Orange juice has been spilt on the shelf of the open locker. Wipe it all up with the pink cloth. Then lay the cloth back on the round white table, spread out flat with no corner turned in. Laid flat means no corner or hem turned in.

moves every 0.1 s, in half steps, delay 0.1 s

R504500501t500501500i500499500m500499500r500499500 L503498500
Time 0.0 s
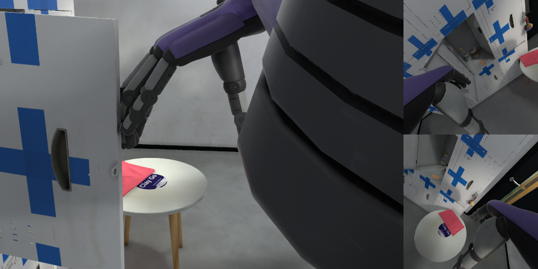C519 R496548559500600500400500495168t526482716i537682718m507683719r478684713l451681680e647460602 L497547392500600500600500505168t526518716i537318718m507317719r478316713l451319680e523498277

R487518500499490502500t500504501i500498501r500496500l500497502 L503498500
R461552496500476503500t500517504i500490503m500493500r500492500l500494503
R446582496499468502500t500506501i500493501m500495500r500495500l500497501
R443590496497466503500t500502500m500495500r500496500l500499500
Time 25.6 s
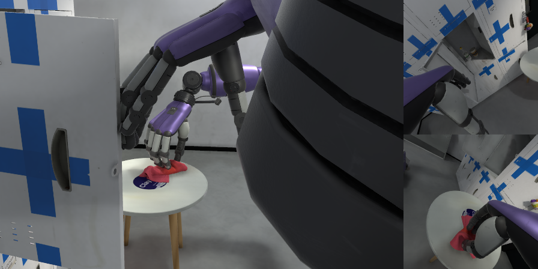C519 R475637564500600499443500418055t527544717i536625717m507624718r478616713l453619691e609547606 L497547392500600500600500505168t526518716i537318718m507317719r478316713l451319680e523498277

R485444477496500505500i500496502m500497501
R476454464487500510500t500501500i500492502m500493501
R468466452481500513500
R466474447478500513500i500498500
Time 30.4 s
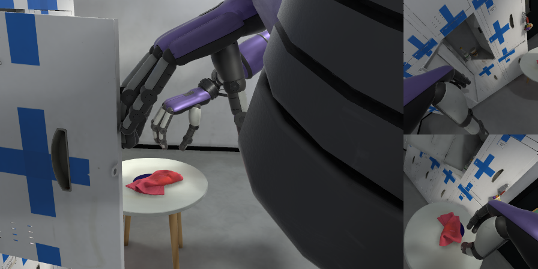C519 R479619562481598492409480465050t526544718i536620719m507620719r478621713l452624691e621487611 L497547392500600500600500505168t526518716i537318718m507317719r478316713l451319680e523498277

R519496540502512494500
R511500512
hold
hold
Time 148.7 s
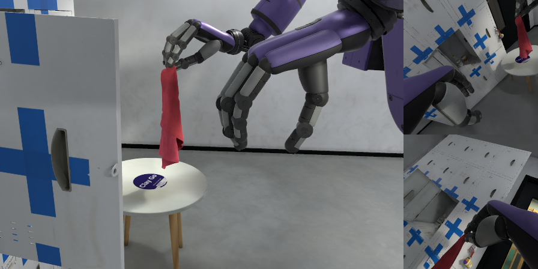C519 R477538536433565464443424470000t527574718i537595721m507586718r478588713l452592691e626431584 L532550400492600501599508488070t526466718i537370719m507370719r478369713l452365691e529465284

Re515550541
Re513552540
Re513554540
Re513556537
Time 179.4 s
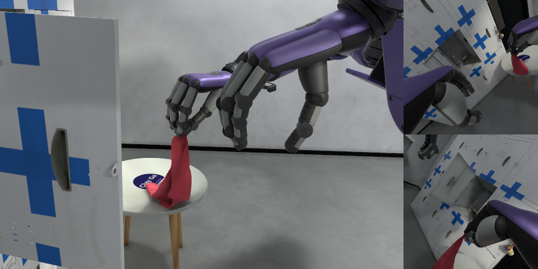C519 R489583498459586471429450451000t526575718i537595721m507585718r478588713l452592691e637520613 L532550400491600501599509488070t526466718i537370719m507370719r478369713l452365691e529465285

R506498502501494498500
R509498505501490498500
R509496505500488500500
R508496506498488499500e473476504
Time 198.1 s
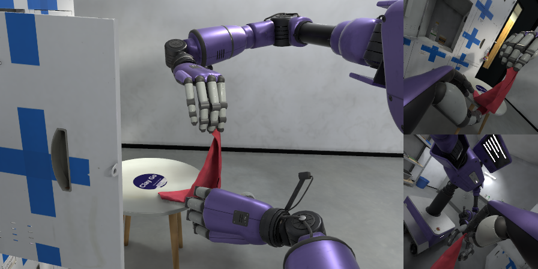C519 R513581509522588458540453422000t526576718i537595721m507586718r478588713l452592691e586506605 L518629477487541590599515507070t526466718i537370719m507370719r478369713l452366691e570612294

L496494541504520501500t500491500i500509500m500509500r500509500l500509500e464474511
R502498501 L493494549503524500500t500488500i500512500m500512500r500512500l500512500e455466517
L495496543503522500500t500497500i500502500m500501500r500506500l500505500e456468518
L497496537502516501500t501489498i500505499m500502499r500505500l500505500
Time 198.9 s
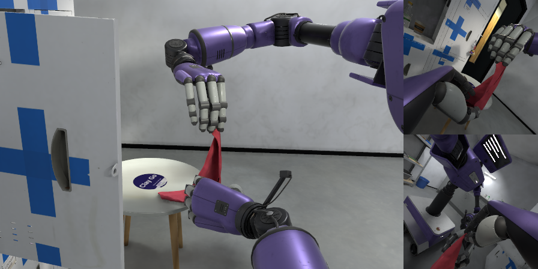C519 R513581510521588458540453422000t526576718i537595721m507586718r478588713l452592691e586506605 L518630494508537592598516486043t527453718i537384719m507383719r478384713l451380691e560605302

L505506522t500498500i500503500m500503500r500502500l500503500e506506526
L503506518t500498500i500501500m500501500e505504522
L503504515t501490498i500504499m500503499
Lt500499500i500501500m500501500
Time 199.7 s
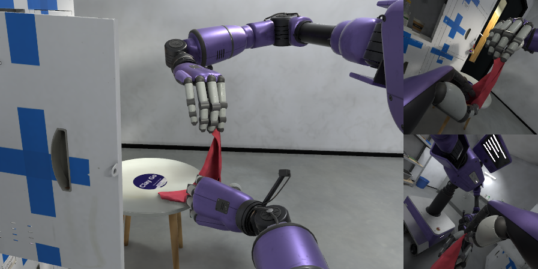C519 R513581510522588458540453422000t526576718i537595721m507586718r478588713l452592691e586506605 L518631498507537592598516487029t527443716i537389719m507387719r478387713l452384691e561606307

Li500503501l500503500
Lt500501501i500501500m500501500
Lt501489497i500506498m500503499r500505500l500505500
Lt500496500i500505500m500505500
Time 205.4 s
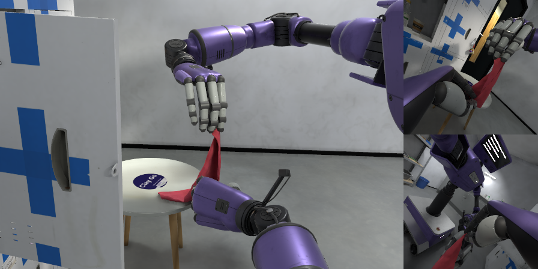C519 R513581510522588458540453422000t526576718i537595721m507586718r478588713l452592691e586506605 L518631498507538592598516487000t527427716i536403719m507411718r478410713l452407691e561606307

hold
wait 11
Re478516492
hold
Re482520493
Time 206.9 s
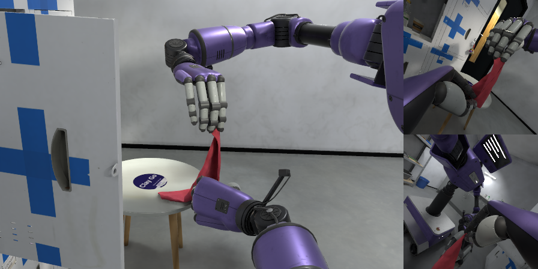C519 R513581510522588458540453421000t526576718i537595721m507586718r478588713l452592691e587508605 L518632498507538592598515487000t527427716i536403719m507411718r478410713l452407691e561606307

Re482522493
Re482522493
Re482524493
hold
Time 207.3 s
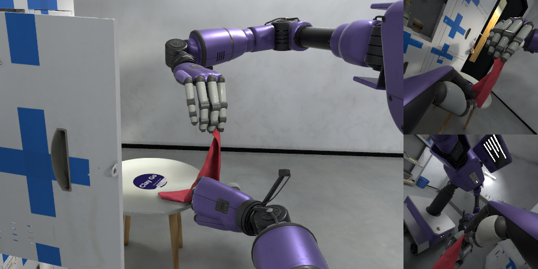C519 R513581510522588458540453421000t526576718i537595721m507586718r478588713l452592691e587512605 L518631498507538592598516487000t527427716i536403719m507411718r478410713l452407691e561606307

Re481520492
Re481526492
hold
Re479526490
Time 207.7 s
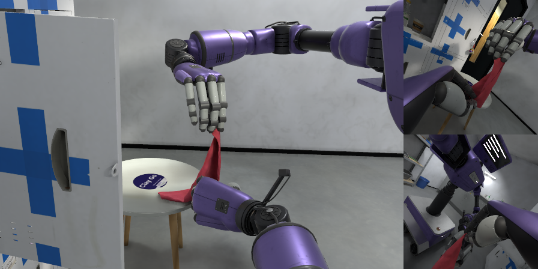C519 R513581510522588458540453421000t526576718i537595721m507586718r478588713l452592691e588515605 L518631498507538592598516487000t527427716i536403719m507411718r478410713l452407691e561606307

hold
Re479526490
Re479528490
Re484530491
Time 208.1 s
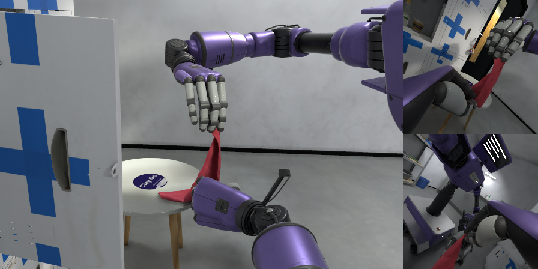C519 R513581510522588458540453421000t526576718i537595721m507586718r478588713l452592691e588519605 L518631498507538592598516487000t527427716i536403719m507411718r478410713l452407691e561606307

hold
Re482528490
hold
Re481530489
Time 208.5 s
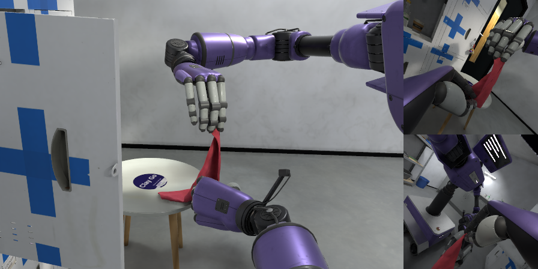C519 R513581510521588458540453421000t526576718i537595721m507586718r478588713l452592691e589523605 L518631498507538592598516487000t527427716i536403719m507411718r478410713l452407691e561606307

Re481534489
Re481534489
Re479532488
Re482532487
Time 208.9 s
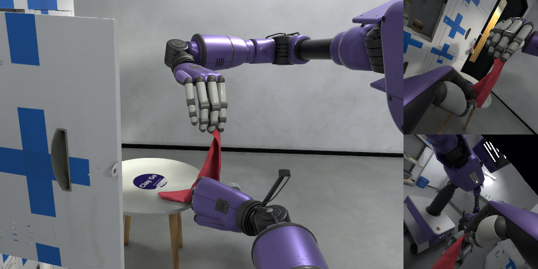C519 R513581510521588458540453422000t526576718i537595721m507586718r478588713l452592691e589527605 L518631498507538592598516487000t527427716i536403719m507411718r478410713l452407691e561606307

Re482532487
Re482534487
Re480538486
Re479538485
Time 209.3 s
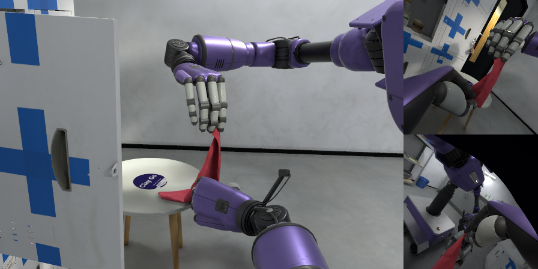C519 R513581510521588458540453422000t526576718i537595721m507586718r478588713l452592691e590532604 L518631498507538592598516487000t527427716i536403719m507411718r478410713l452407691e561606307

Re479538485
Re480540483
Re480542483
Re479542482
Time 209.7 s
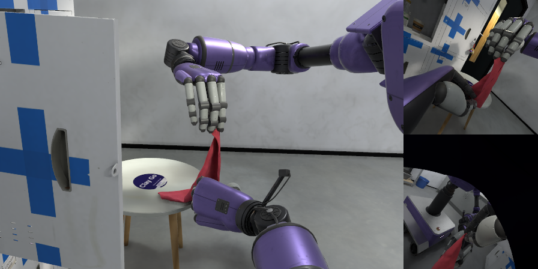C519 R513581510521588458540453422000t526576718i537595721m507586718r478588713l452592691e590537603 L518631498507537593598516487000t527427716i536403719m507411718r478410713l452407691e561606307

Re480546480
Re478546479
Re478546479
Re480548478
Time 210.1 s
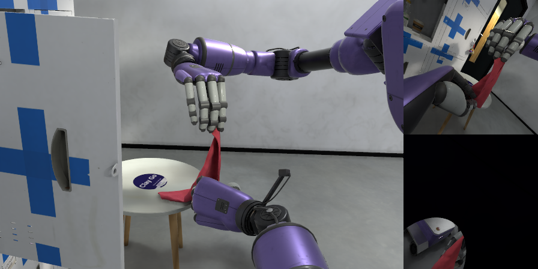C519 R513581510521588458540453422000t526576718i537595721m507586718r478588713l452592691e590543602 L518631498507538592598516487000t527427716i536403719m507411718r478410713l452407691e561606307

Re477550475
Re478552473
Re476554472
Re475554471
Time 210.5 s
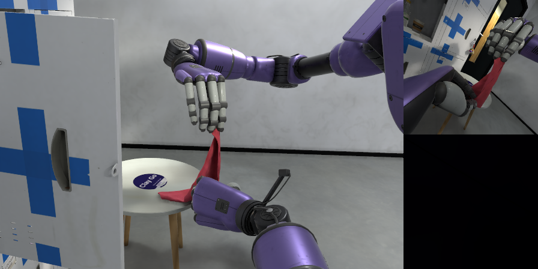C519 R513581510521588458540453421000t526576718i537595721m507586718r478588713l452592691e590550599 L518631498507538592598516487000t527427716i536403719m507411718r478410713l452407691e561606307

Re475554468
Re474554465
Re473554464
Re473554464
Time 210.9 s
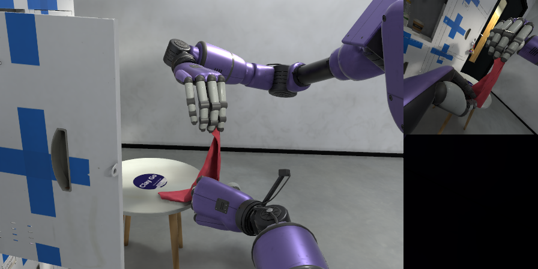C519 R513581510521588457540453422000t526576718i537595721m507586718r478588713l452592691e589559595 L518631498507538592598516487000t527427716i536403719m507411718r478410713l452407691e561606307

Re470554461
Re470554459
Re469552456
Re469550456
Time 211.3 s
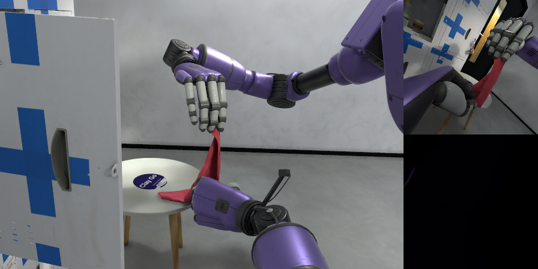C519 R513581510521588457540452422000t526576718i537595721m507586718r478588713l452592691e587569590 L518631498507538592598516487000t527427716i536403719m507411718r478410713l452407691e561606307

Re468550454
R502496501501500498500e473538464 L501496498499500502500
R498492506500502500500 L498488499499500504500
R497484513500506500500 L496478499496498507500
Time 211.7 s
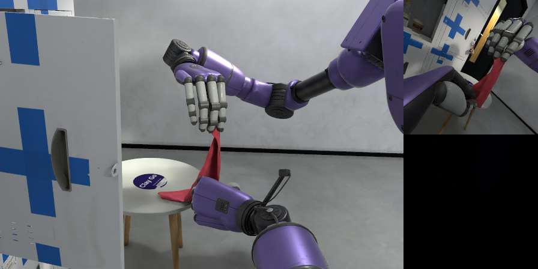C519 R513581510521588457539452421000t526576718i537595721m507586718r478588713l452592691e586575585 L518630498506538592598517487000t527427716i536403719m507411718r478410713l452407691e561606307

R496478517497510500500 L494474500494498508500
R493476523496514502500 L493468502492498509500e465468504
R490472531495516503500 L490462502491498511500
R489470535493520502500 L486454501488498514500
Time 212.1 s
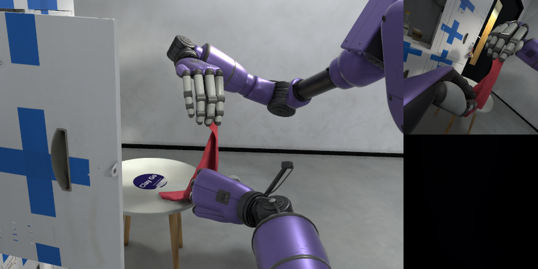C519 R511576515515587453531450419000t526576718i537595721m507586718r478588713l452592691e590573588 L515624497500543590597523489000t527427716i536403719m507411718r478410713l452407691e555600308

R486466538493522502500 L486446501487498515500e454452511
R485466542493524502500 L483442504486498517500e450444515
R481468544492526501500 L482440506486498520500e452444517
R481470544492526501500 L478442505486498520500e455444519
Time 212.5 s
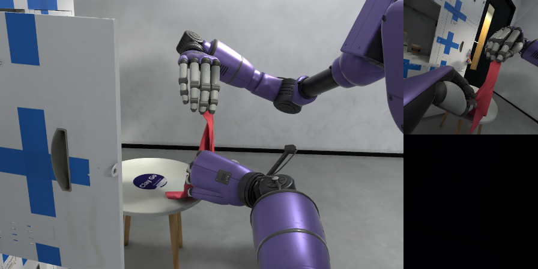C519 R506568524504584446516446418000t526576718i537595721m507586718r478588713l452592691e599571593 L511613497492552585593534489000t527427716i536403719m507411718r478410713l452407691e546590311

R478472542493526502500 L476442506484496518500e456444521
R478474542492526504500 L474440509484496518500t502478492e459444523
R477476543492524504500 L474442509484498518500e464444524
R475480542493524502500 L472444508486496520500e466446521
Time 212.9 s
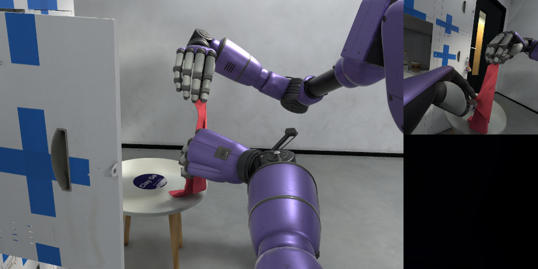C519 R499562533491580440500440420000t526576718i537595721m507586718r478588713l452592691e607571595 L504602498481559578589545487000t527427716i536403719m507411718r478410713l452407691e537578316

R475482539493526502500 L473442511486496520500e475458523
R475484536493526502500 L473444511486496520500e493484523
R472486536493526502500 L468446513486496517500e495484525
R470488535492526504500 L465448510487494518500e485468527
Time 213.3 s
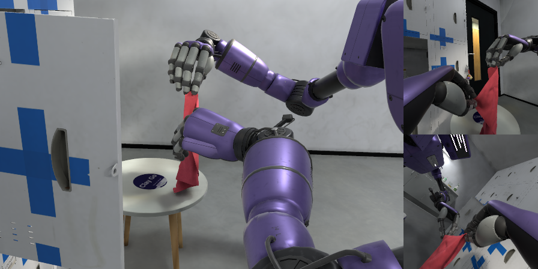C519 R492559541478576439485435425000t526576718i537595721m507586718r478588713l452592691e612574594 L497591500470565570582555484000t527427716i536403719m507411718r478410713l452407691e533571323

R470490535492526504500 L466448513489496519500e480456527
R470494535492526504500 L466450516488496521500e481456529
R467492532493526505500 L463448516486494520500e484454531
R466496531495526503500 L463450519487494518500e486454532
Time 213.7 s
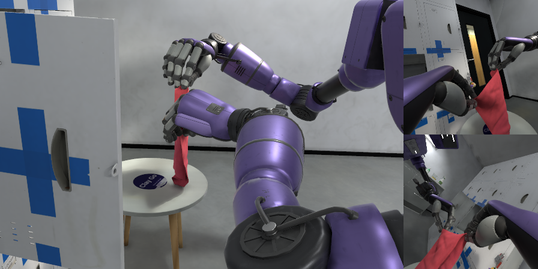C519 R484557549465571440472430434000t526576718i537595721m507586718r478588713l452592691e617579592 L488580502459567562574564481000t527427716i536403719m507411718r478410713l452407691e529560330

R464498533493526502500 L460452519487494518500e487454531
R463500531492528504500 L459454520486496520500e490456531
R461504530493528505500 L458454522486496520500e491456532
R463502529493528505500 L458454522489494519500
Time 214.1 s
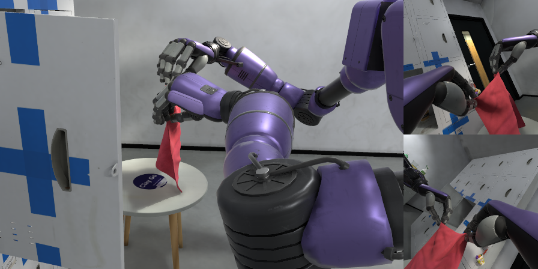C519 R474557557452568444460427445000t526576718i537595721m507585718r478588713l452592691e620583590 L477571506448567553566571475000t527426716i536403719m507411718r478410713l452407691e526548338

R462504526493526505500 L458458522489494519500e507494532
R464506524492524506500 L461464522490496518500e511510530
R466504518493522505500 L465468520491496516500
R471506515495520503500 L470474517494496513500
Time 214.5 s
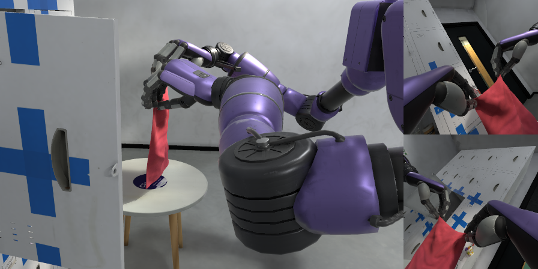C519 R465558563442564449452423457000t526576718i537595721m507585718r478588713l452592691e622588586 L467563510438565544558576470000t527426716i536403719m507412718r478410713l452407691e527544346

R477504512496518505500 L476476513495498512500
R484504510499514504500 L481484510497498510500
R489502504497510503500 L485488508498500509500
R493500499 L493492505
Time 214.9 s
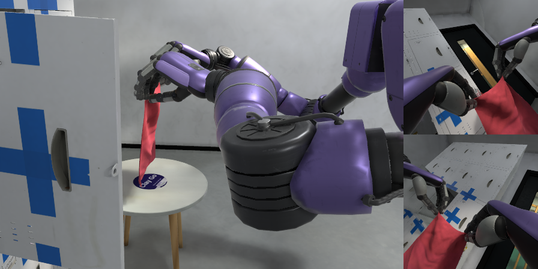C519 R460559566437562454449422464000t526576718i537595721m507585718r478588713l452592691e623591584 L462559513433563540553578468000t527426716i536403719m507412718r478410713l452407691e527541350

hold
R500498500 L503498500
hold
hold
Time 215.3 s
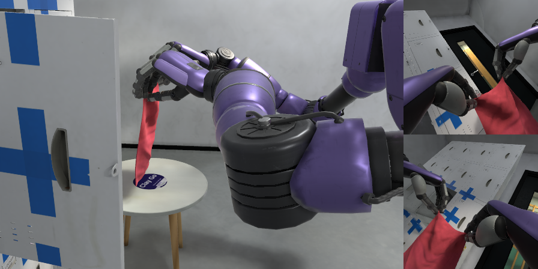C519 R459559566436562454450421465000t526576718i537595721m507585718r478588713l452592691e623592584 L462559513433562541553579468000t527426716i536403719m507412718r478410713l452407691e527541350

hold
hold
R503498500500502500500
hold
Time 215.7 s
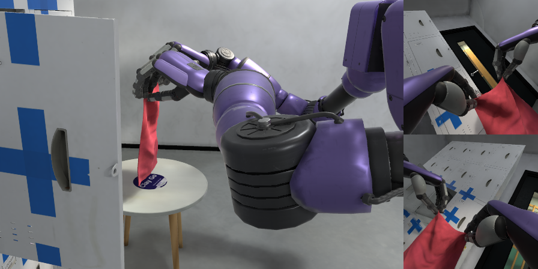C519 R459559566436562455449421465000t526576718i537595721m507585718r478588713l452592691e623592584 L462559513433562541553579468000t527426716i536403719m507412718r478410713l452407691e527541350

hold
R501498498
hold
hold
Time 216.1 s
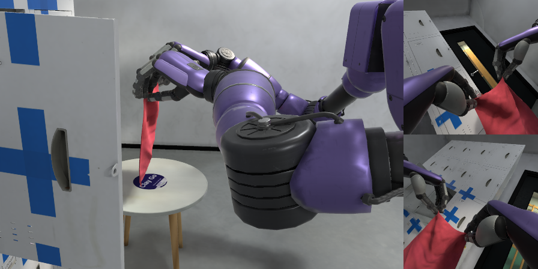C519 R459559566436562455449421465000t526576718i537595721m507585718r478588713l452592691e624592583 L462559513433562541553579468000t527426716i536403719m507412718r478410713l452407691e527541350

hold
hold
hold
hold
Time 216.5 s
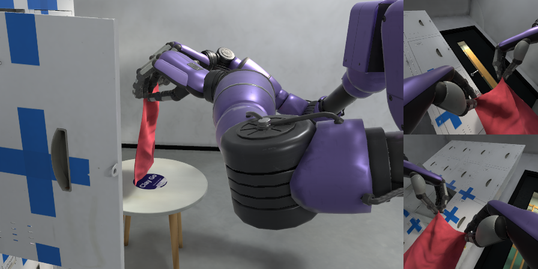C519 R459559566436562455449421465000t526576718i537595721m507585718r478588713l452592691e624592583 L462559513433562541553579468000t527426716i536403719m507412718r478410713l452407691e527541350

hold
hold
hold
hold
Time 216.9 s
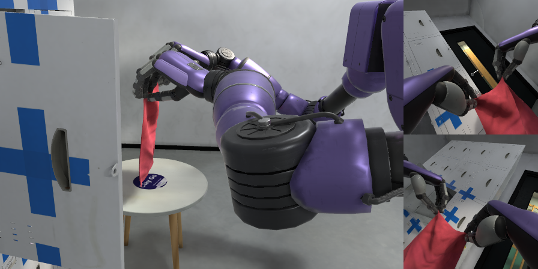C519 R459559566436562455449421465000t526576718i537595721m507585718r478588713l452592691e624592583 L462559513433562541553579468000t527426716i536403719m507412718r478410713l452407691e527541350

hold
hold
hold
hold
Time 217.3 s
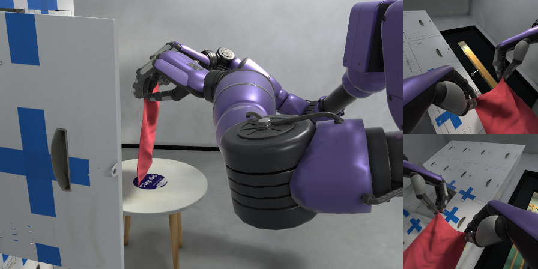C519 R459559566436562455449421465000t526576718i537595721m507585718r478588713l452592691e624592583 L462559513433562541553579468000t527426716i536403719m507412718r478410713l452407691e527541350

hold
hold
hold
hold
